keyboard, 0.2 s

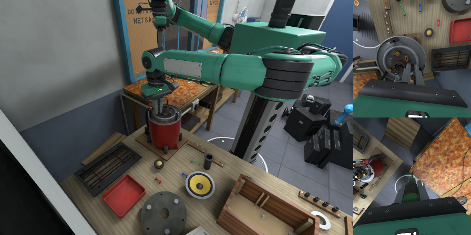R -77 200 876, 0 100 0, -22 0 97, 29. L -65 386 550, 1 100 0, -81 0 -58, 9. Base. Camera 602, 2 61 79, 100 -4 0

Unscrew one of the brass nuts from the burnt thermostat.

R> x29 L> s1 q23 x9
